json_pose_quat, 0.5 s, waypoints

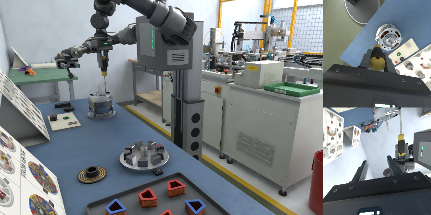R 506 -152 240, -17 98 -6, -98 -17 0, 55. L 364 -30 251, 0 -1 -100, 79 61 0, 32. Base. Camera 595 1175 390, -40 -87 -30, -91 42 -1
{"right": {"position": [0.506, -0.152, 0.240], "rotation": [0.440, -0.558, 0.469, 0.525], "gripper": 0.055}, "left": {"position": [0.364, -0.030, 0.251], "rotation": [0.002, 0.442, 0.897, -0.002], "gripper": 0.032}, "base": [0.000, 0.000, 0.000]}

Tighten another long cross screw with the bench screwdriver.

{"right": {"position": [0.506, -0.152, 0.239], "rotation": [0.440, -0.558, 0.469, 0.524]}, "left": {"position": [0.364, -0.029, 0.245], "rotation": [-0.001, 0.816, 0.578, 0.000], "gripper": 0.000}}
